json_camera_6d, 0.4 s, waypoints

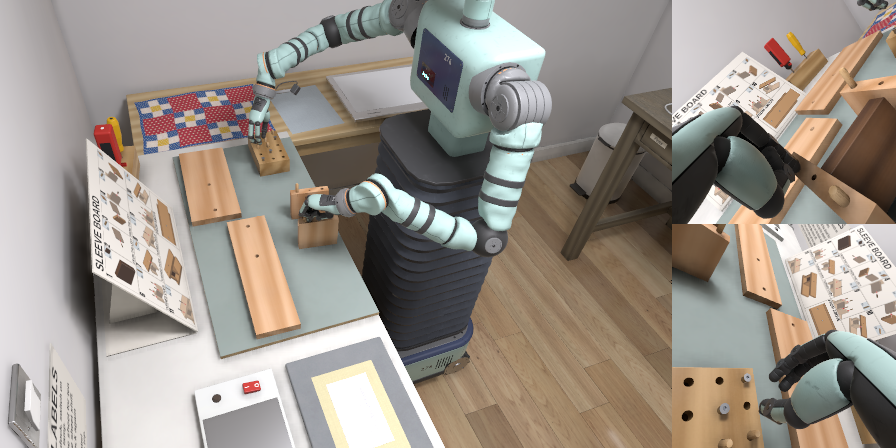R -215 -246 1498, -5 71 70, -42 62 -66, 18, tips 13 24 105, 20 54 106, 5 55 106. L -64 -11 1281, -36 56 75, 92 35 18, 0, tips 17 -37 68, 14 -40 105, 5 -37 63. Base. Camera 1867, 5 -71 -70
{"right": {"position": [-0.215, -0.246, 1.498], "rotation": [0.907, 0.323, -0.270, -0.418, 0.623, -0.661], "gripper": 0.018, "thumb": [0.013, 0.024, 0.105], "index": [0.020, 0.054, 0.106], "middle": [0.005, 0.055, 0.106]}, "left": {"position": [-0.064, -0.011, 1.281], "rotation": [0.166, -0.751, 0.639, 0.918, 0.354, 0.178], "gripper": 0.000, "thumb": [0.017, -0.037, 0.068], "index": [0.014, -0.040, 0.105], "middle": [0.005, -0.037, 0.063]}, "base": [0.000, 0.000, 0.000]}

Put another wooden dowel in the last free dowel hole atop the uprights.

{"right": {"position": [-0.229, -0.249, 1.536], "rotation": [0.906, 0.325, -0.270, -0.420, 0.624, -0.659], "gripper": 0.018, "thumb": [0.013, 0.025, 0.105], "index": [0.020, 0.054, 0.106], "middle": [0.005, 0.055, 0.106]}, "left": {"position": [-0.065, -0.007, 1.285], "rotation": [0.165, -0.752, 0.638, 0.921, 0.348, 0.173], "gripper": 0.000, "thumb": [0.017, -0.037, 0.068], "index": [0.013, -0.044, 0.106], "middle": [0.005, -0.037, 0.063]}, "base": [0.000, 0.000, 0.000]}
